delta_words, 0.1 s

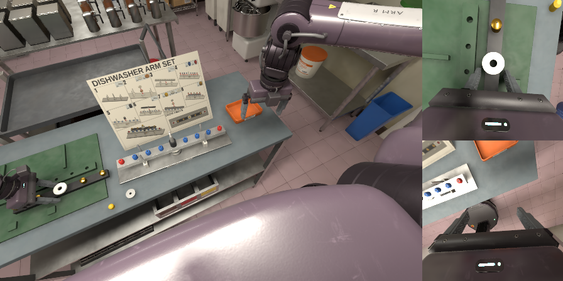R 165 456 393, 0 100 0, 99 0 14, 110. L -569 664 190, 34 93 16, 43 0 -90, 52. Base. Camera 1479, 0 85 53, 100 0 0

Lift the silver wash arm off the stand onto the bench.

R right 0 tipaway 0 L right 1 up 18 away 1 tipaway 0 B500500500
